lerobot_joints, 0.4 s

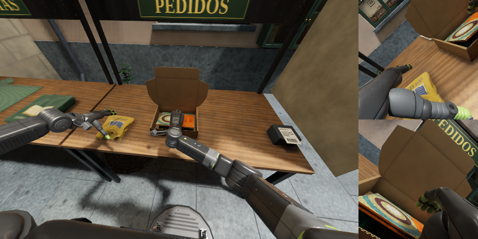R joints 44 -2 -70 73 -30 -64 80, 585 96 919, 59 2 -81, 81 3 59, 68, tips 17 1 123, 21 85 126, 4 84 125, -13 85 121, -27 87 109. L joints 64 89 -81 106 74 -29 15, 442 447 976, 14 -3 -99, -98 17 -14, 96, tips 80 10 105, 25 -136 106, 4 -143 111, -22 -144 99, -36 -119 90. Torso joints 370. Base. Camera 73 13 1464, 69 8 -72, 11 -99 0
{"right_j1.pos": 44.2, "right_j2.pos": -1.5, "right_j3.pos": -69.6, "right_j4.pos": 72.5, "right_j5.pos": -30.4, "right_j6.pos": -64.4, "right_j7.pos": 79.9, "right_grip.pos": 71, "right_thumb_x.pos": 17.0, "right_thumb_y.pos": 1.3, "right_thumb_z.pos": 122.6, "right_index_x.pos": 20.8, "right_index_y.pos": 85.1, "right_index_z.pos": 125.6, "right_middle_x.pos": 4.1, "right_middle_y.pos": 84.3, "right_middle_z.pos": 125.5, "right_ring_x.pos": -12.7, "right_ring_y.pos": 85.3, "right_ring_z.pos": 121.4, "right_little_x.pos": -27.1, "right_little_y.pos": 86.7, "right_little_z.pos": 108.8, "left_j1.pos": 63.9, "left_j2.pos": 89.4, "left_j3.pos": -81.1, "left_j4.pos": 106.2, "left_j5.pos": 73.9, "left_j6.pos": -29.0, "left_j7.pos": 14.8, "left_grip.pos": 100, "left_thumb_x.pos": 80.2, "left_thumb_y.pos": 10.2, "left_thumb_z.pos": 104.5, "left_index_x.pos": 25.1, "left_index_y.pos": -135.8, "left_index_z.pos": 105.7, "left_middle_x.pos": 3.8, "left_middle_y.pos": -142.7, "left_middle_z.pos": 111.3, "left_ring_x.pos": -22.0, "left_ring_y.pos": -144.0, "left_ring_z.pos": 98.7, "left_little_x.pos": -35.6, "left_little_y.pos": -119.1, "left_little_z.pos": 90.4, "t1.pos": 370.2, "forward.pos": 0.0, "left.pos": 0.0, "turn_left.pos": 0.0}

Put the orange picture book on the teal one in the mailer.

{"right_j1.pos": 46.9, "right_j2.pos": -1.0, "right_j3.pos": -72.6, "right_j4.pos": 71.4, "right_j5.pos": -25.2, "right_j6.pos": -65.2, "right_j7.pos": 80.8, "right_grip.pos": 63, "right_thumb_x.pos": 14.4, "right_thumb_y.pos": 9.5, "right_thumb_z.pos": 123.0, "right_index_x.pos": 20.8, "right_index_y.pos": 85.0, "right_index_z.pos": 125.7, "right_middle_x.pos": 4.1, "right_middle_y.pos": 83.6, "right_middle_z.pos": 125.3, "right_ring_x.pos": -12.6, "right_ring_y.pos": 85.4, "right_ring_z.pos": 121.4, "right_little_x.pos": -27.2, "right_little_y.pos": 86.9, "right_little_z.pos": 108.7, "left_j1.pos": 63.9, "left_j2.pos": 89.4, "left_j3.pos": -81.2, "left_j4.pos": 106.1, "left_j5.pos": 73.9, "left_j6.pos": -28.9, "left_j7.pos": 14.9, "left_grip.pos": 100, "left_thumb_x.pos": 80.1, "left_thumb_y.pos": 10.3, "left_thumb_z.pos": 104.6, "left_index_x.pos": 25.0, "left_index_y.pos": -137.4, "left_index_z.pos": 103.5, "left_middle_x.pos": 3.9, "left_middle_y.pos": -142.9, "left_middle_z.pos": 111.1, "left_ring_x.pos": -21.6, "left_ring_y.pos": -145.0, "left_ring_z.pos": 97.1, "left_little_x.pos": -35.7, "left_little_y.pos": -119.4, "left_little_z.pos": 90.1, "t1.pos": 370.7, "forward.pos": 0.1, "left.pos": 0.0, "turn_left.pos": 0.0}
